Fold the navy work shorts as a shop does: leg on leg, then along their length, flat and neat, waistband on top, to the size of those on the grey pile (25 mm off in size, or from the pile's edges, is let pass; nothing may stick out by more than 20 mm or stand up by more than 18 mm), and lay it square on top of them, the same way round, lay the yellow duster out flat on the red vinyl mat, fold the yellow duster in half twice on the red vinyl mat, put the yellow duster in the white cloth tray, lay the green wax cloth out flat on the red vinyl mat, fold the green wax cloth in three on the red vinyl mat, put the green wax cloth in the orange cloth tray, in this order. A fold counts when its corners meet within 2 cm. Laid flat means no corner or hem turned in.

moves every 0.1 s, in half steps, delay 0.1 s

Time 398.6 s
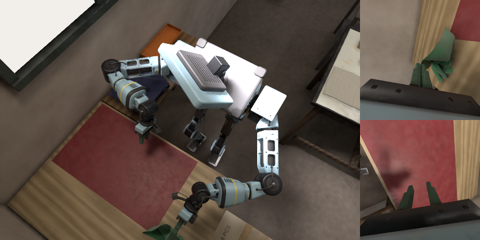C565 R452801362480591463449458425033e413759441 L492798255448552432531586541002e596781303

L490444534496510503500e503472495
L491444536497510501500
L491444536497508501500
L490446538499508502500
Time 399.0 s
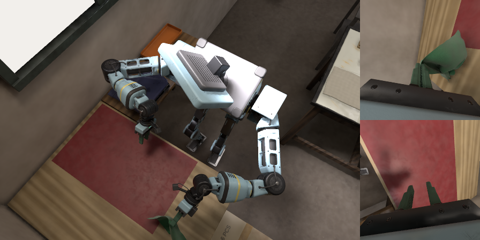C565 R452801362480591463449458425033e413759441 L490785263443550435533587537002e597775302

L489448540498510503500
L490450543496510503500
L490450543497510501500
L489450544499510502500
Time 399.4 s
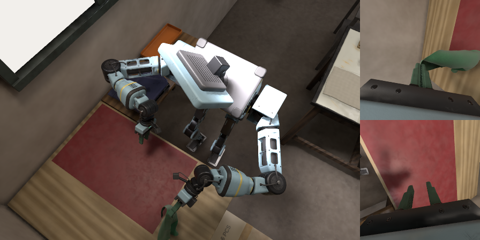C565 R452801362480591463449458425033e413759441 L488774272438547438533588533002e596771302

L488452546498510503500
L489454549498510503500
L488454550499510502500
L489454549497510501500e488470500
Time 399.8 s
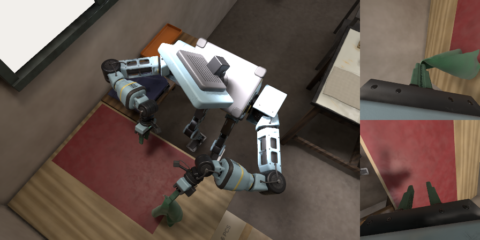C565 R452801362480591463449458425033e413759441 L486764282432545442534589530002e594767301

L488456550497510501500
L490460551498510503500
L489462553498510503500
L488462555499510502500
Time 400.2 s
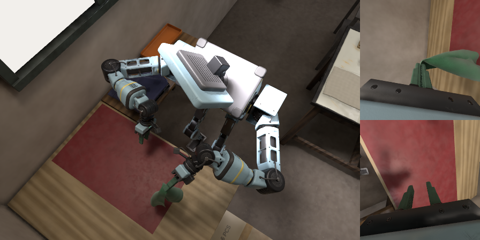C565 R452801362480591463449458425033e413759441 L483754293427543447535590526002e591761302

L487462557499510502500
L487466557499510502500
L487468557498510503500
L490474547499508502500
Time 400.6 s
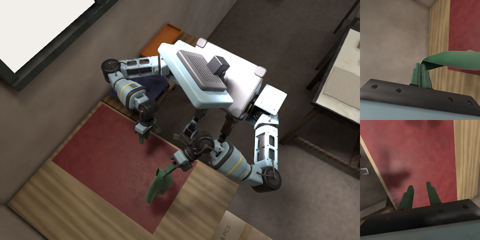C565 R452801362480591463449458425033e413759441 L480746306423542452535591522002e586757303

L493482533499506502500
L496490516
hold
hold
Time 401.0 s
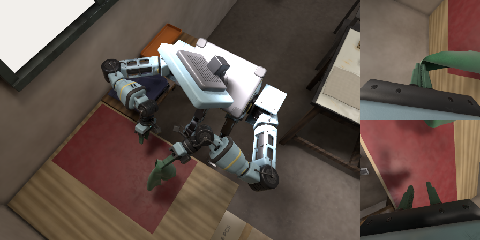C565 R452801362480591463449458425033e413759441 L479743312421541454535591521002e583754303

L500500500
hold
hold
hold
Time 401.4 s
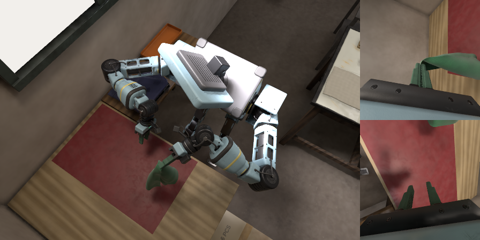C565 R452801362480591463449458425033e413759441 L479743312421541454535591521002e583754303

hold
hold
hold
hold
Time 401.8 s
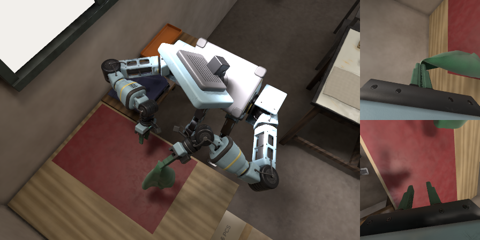C565 R452801362480591463449458425033e413759441 L479743312421541454535591521002e583754303

hold
hold
hold
hold
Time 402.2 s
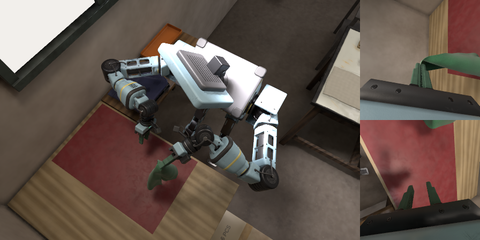C565 R452801362480591463449458425033e413759441 L479743312421541454535591521002e583754303

hold
hold
hold
hold
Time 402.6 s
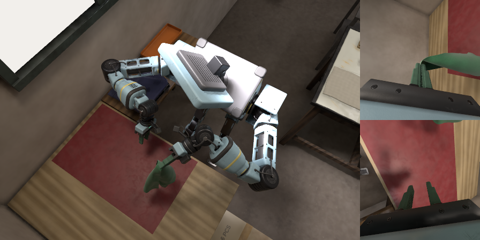C565 R452801362480591463449458425033e413759441 L479743312421541454535591521002e583754303

hold
hold
hold
hold
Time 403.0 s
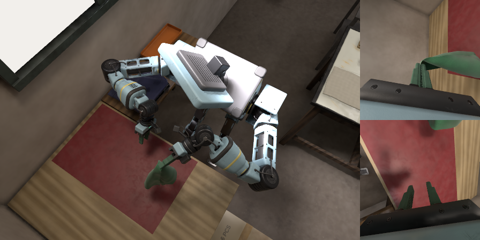C565 R452801362480591463449458425033e413759441 L479743312421541454535591521002e583754303

hold
hold
hold
hold
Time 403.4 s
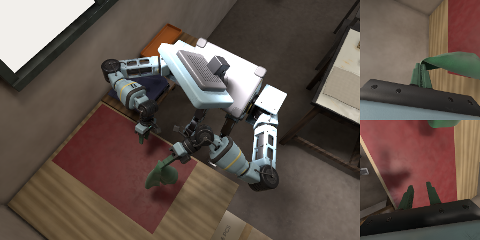C565 R452801362480591463449458425033e413759441 L479743312421541454535591521002e583754303

hold
hold
hold
hold
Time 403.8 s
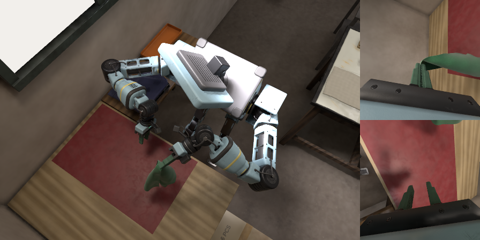C565 R452801362480591463449458425033e413759441 L479743312421541454535591521002e583754303

hold
hold
hold
hold
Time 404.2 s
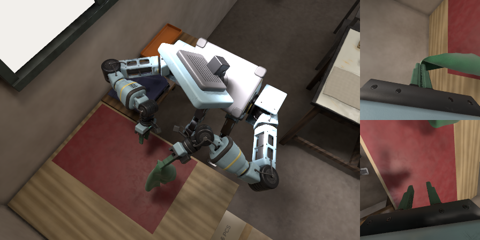C565 R452801362480591463449458425033e413759441 L479743312421541454535591521002e583754303

hold
hold
hold
hold
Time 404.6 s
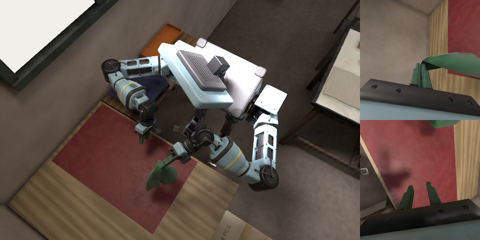C565 R452801362480591463449458425033e413759441 L479743312421541454535591521002e583754303

hold
hold
hold
hold
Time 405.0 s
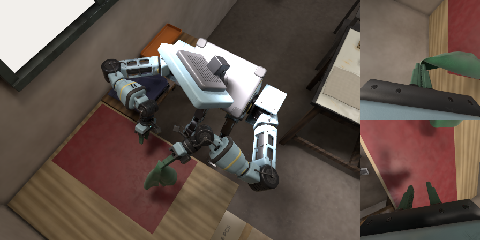C565 R452801362480591463449458425033e413759441 L479743312421541454535591521002e583754303

hold
hold
hold
hold
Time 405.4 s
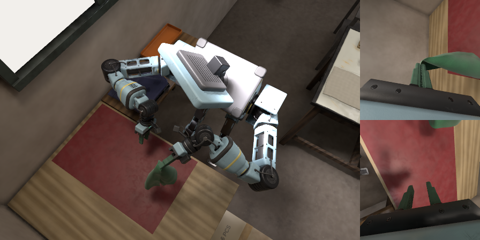C565 R452801362480591463449458425033e413759441 L479743312421541454535591521002e583754303

hold
hold
hold
hold
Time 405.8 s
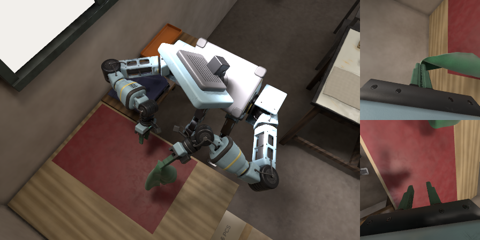C565 R452801362480591463449458425033e413759441 L479743312421541454535591521002e583754303

hold
hold
hold
hold
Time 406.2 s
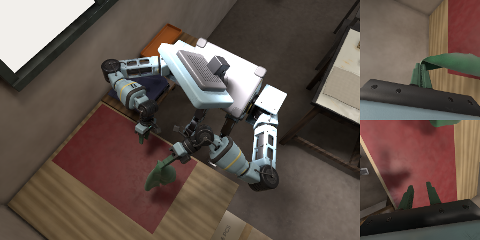C565 R452801362480591463449458425033e413759441 L479743312421541454535591521002e583754303

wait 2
R503500495498494503500 L500498500498504499500
R507500492497488510504 L498498499498508499500
R511500488496482516500 L499498497500514500500
R514500483494478519500 L502496497500516500500
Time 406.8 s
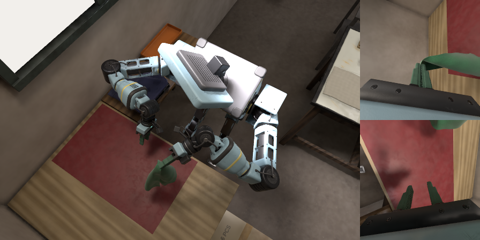C565 R453801361478589460456455423037e413759440 L478743312419541458536591519002e583755303

R517500482493476521500 L501494498500518500500
R516500484493476521500 L501494498501518498500
R514500483493476521500 L500494500501520498500
R515500481493474521503 L500494500500520500500
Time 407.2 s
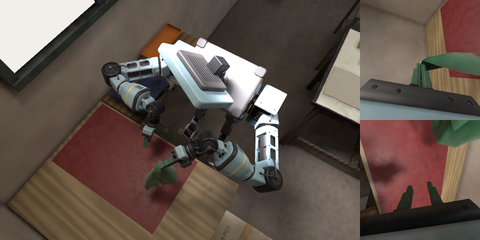C565 R456801357473583451478445419037e414759436 L479741312414541469539591514002e587756302

R517500482493474521500 L501496498500518500500
R517500482493476521497 L501494498500518500500e514500499
R517500482493476521500 L501494498498518499500
R517500482493474521500 L501496498500518500500
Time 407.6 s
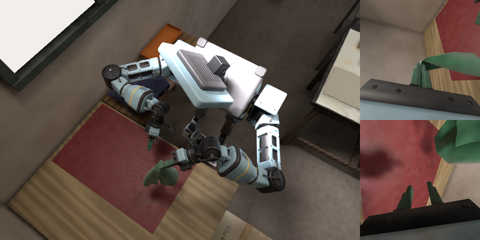C565 R460801353470575441504439421037e415759433 L479740311411542482541591508002e590757302

R517500482493474521500 L501498498500518500500
R517498482492476523500 L501494498500518500500
R519498483493476521500 L501494498500518500500
R519500483493476521500 L503494499500518500500
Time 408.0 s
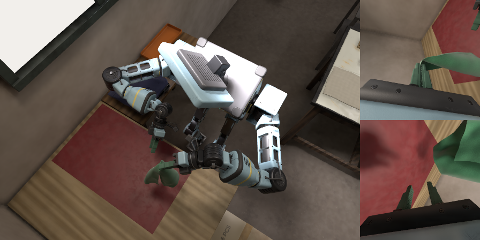C565 R464801349471566431529437427037e415760430 L479739311409542494542591503002e592758302

R517500482491476520500 L503496499498518499500
R519500483493474521505 L500496500498518499500
R519500483493474521500e501494494 L500496500500518500500
R519500483493476521500 L503494499501518498500e496502500
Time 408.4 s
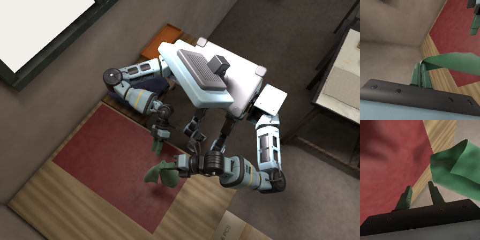C565 R468801345475558422552440439042e416761428 L479738311410542506542591496002e592760302

R519498483493476521500 L504494497500518500500
R521496482493474521500 L503492499500518500500
R520500484493474521500 L501498498501518498500
R519500483493476521503 L503494499500520500500
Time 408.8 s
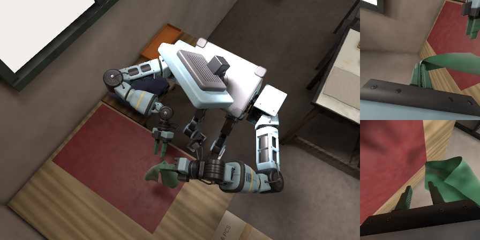C565 R472800341482550415571447454042e417760426 L480737310412543519542590491002e590761302

R520500484493476521500 L503496499498520499500
R520500484493474521496 L503496499498518499500
R520500484493474521500 L503494499500518500500
R519500486494476519500 L503494499500518500500
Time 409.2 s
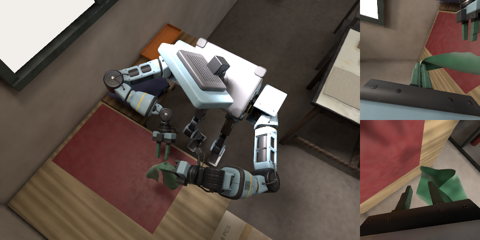C565 R477800338491542410586458472041e417760425 L481736310415543531540590484002e587761302

R520500484493476521500 L504494497500518500500
R520500484493474521500 L504494497500518500500
R519500486493474521500 L504496497498518499500
R519502486493476521505 L503496499498518499500
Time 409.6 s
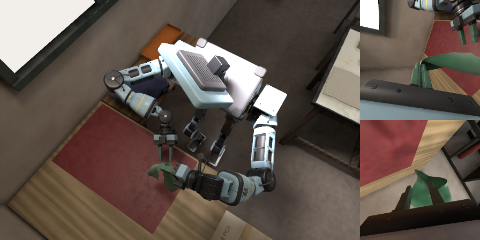C565 R481801334502537407596472491041e417759425 L481735310420543543538590479002e582761303

R522502485493476521500 L503494499501518498500
R522502485494474519500 L504494497501518498500e483484506
R521500487494474519500e503486495 L504496497500518500500
R520500488493476521500 L504496497500516500500
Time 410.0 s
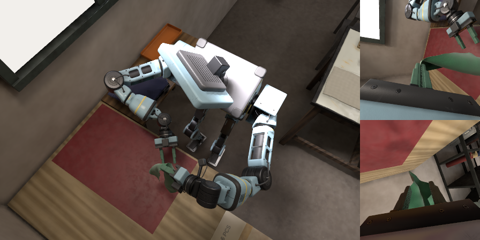C565 R486801331514533407599488511046e418758424 L482734309428544553535590474002e578758304

R518500489493480517500 L504496500500514500500
R511502492496486511503 L504496500498510499500
R506500497 L502498501498506499500
R503500499499498502497 L500500500
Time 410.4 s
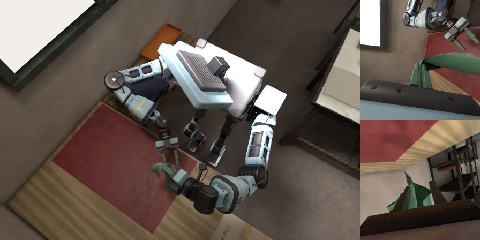C565 R489801329523531408597500524049e418756422 L483733309433544560533590471002e574756306

hold
R500500500
hold
hold
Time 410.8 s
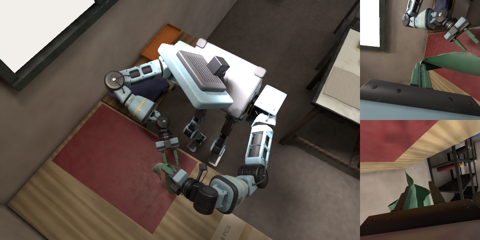C565 R489801329523531408597500524044e418756422 L483733309433544560533590471002e574755306

hold
hold
hold
hold
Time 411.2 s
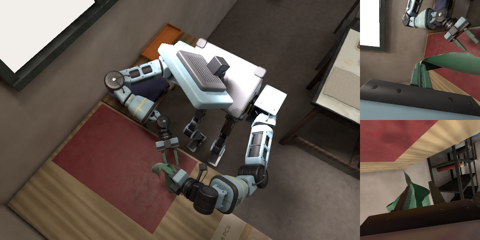C565 R489801329523531408597500524044e418756422 L483733309433544560533590471002e574755306

hold
hold
hold
hold
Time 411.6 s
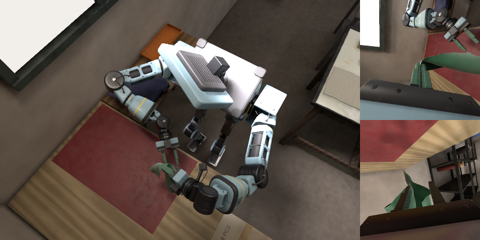C565 R489801329523531408597500524044e418756422 L483733309433544560533590471002e574755306

hold
hold
hold
hold
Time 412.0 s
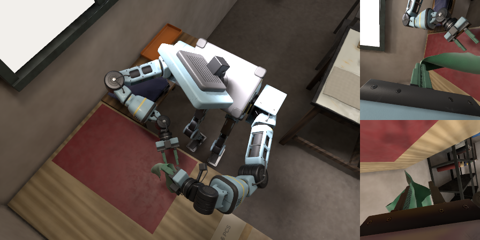C565 R489801329523531408597500524044e418756422 L483733309433544560533590471002e574755306

hold
hold
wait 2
R500500500510514457503
R500500500520528415497
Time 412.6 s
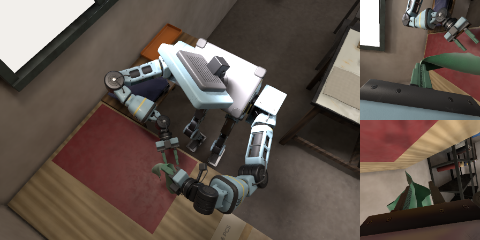C565 R489801329523531408597500524044e418756422 L483733309433544560533590471002e574755306

R497502501525532402500
R500500500523532401500e496562519
R500500500523534401500
R500500500525534402497
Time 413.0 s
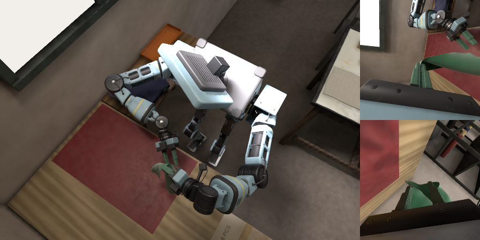C565 R489801329524531408576435497041e417770426 L483733309433544560533590471002e574755306

R500500500523534401507
R500500500523534401500
R500500500523532401500
R500500500523532401497e517558514
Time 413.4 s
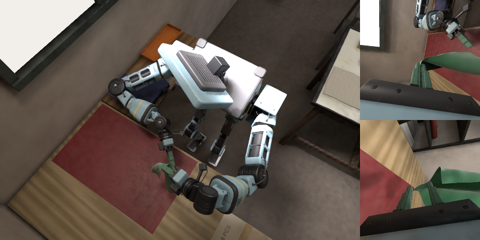C565 R489801329523531408507405470038e418784430 L483733309433544560533590471002e574755306

R500500500522534403507
R501500498523534401500
R501502498523532401500
R498496499522530407500
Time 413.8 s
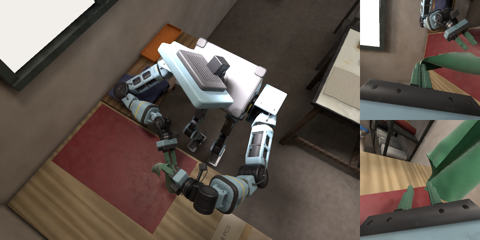C565 R490801329523531408434436462035e423798433 L483733309433544560533590471002e574755306

R497478496514516434500
R495458493505500462503e489482499
R491448491500492475500
R491448491499490477495
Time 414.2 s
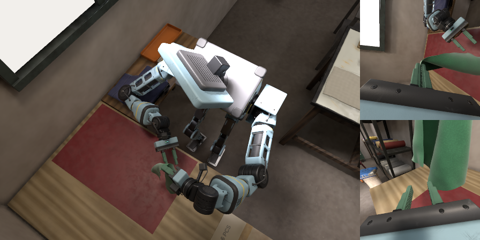C565 R489796328528529408407482466038e425804434 L483733309433544560533590471002e574755306

R493448492499490477500
R493452492500492479500
R496470495501494487500
hold
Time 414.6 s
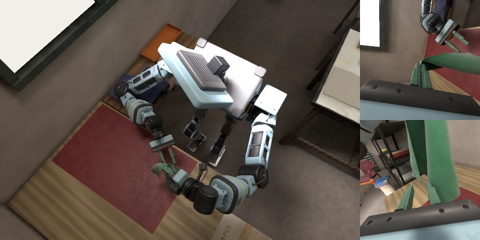C565 R487785326538523411408498460033e422797433 L483733309433544560533590471002e574755306

hold
R500500500
hold
hold
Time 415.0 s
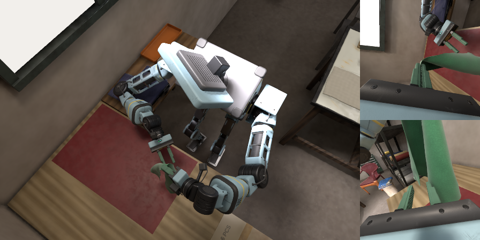C565 R487784326540523411409501459033e421796433 L483733309433544560533590471002e574755306

R509502489500500500491
R514506478
R515506474
R512506475
R513506477
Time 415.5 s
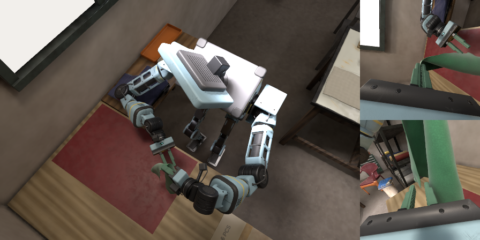C565 R489785322540523411409501459024e423798429 L483733309433544560533590471002e574755306

R512508479
R513506477
R510506478
R506502485
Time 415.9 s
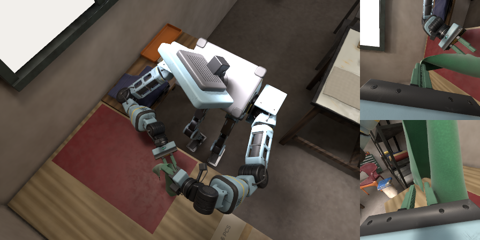C565 R492786317540523411409501459024e426799424 L483733309433544560533590471002e574755306

hold
hold
hold
hold
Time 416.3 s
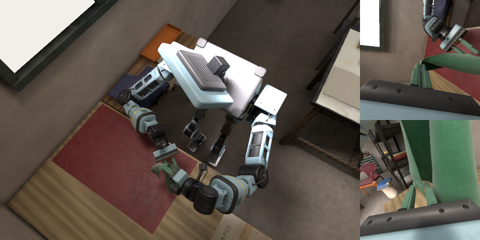C565 R493786315540523411409501459024e427800422 L483733309433544560533590471002e574755306

hold
hold
hold
hold
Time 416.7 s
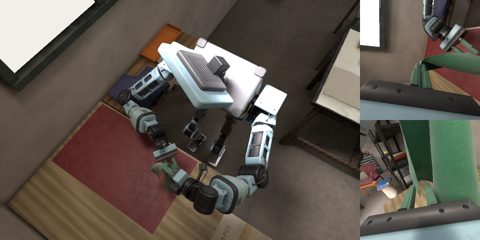C565 R493786315540523411409501459024e427800422 L483733309433544560533590471002e574755306

hold
hold
hold
hold
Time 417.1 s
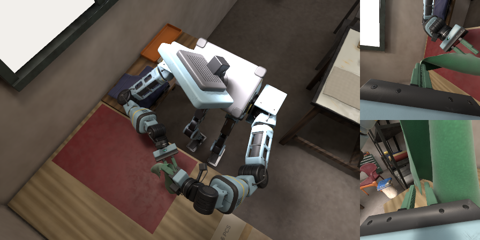C565 R493787315540523411409501459024e427800422 L483733309433544560533590471002e574755306

hold
hold
hold
hold
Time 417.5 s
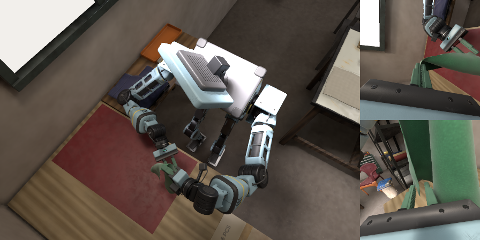C565 R493787315540523411409501459024e427800422 L483733309433544560533590471002e574755306

hold
hold
hold
hold
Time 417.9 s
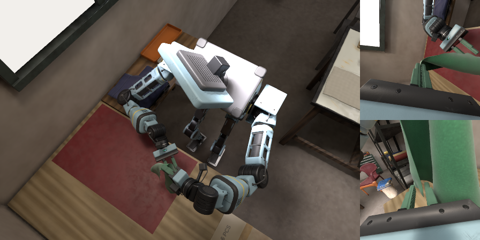C565 R493787315540523411409501459024e427800422 L483733309433544560533590471002e574755306

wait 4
R498500499500500500488
R498502499500500500476
R497502498
hold
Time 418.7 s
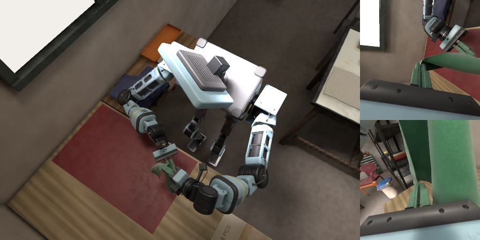C565 R492787315540523411409501459002e427799422 L483733309433544560533590471002e574755306

hold
hold
hold
hold
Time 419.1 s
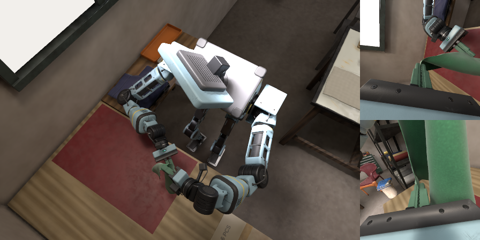C565 R492787315540523411409501459002e427799423 L483733309433544560533590471002e574755306

hold
hold
hold
hold
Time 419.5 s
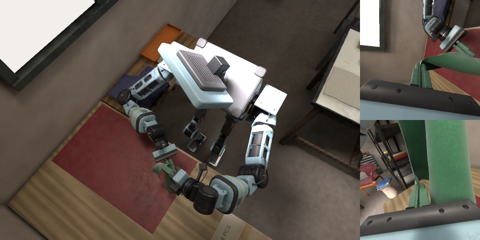C565 R492787315540523411409501459002e427799423 L483733309433544560533590471002e574755306

hold
hold
hold
hold
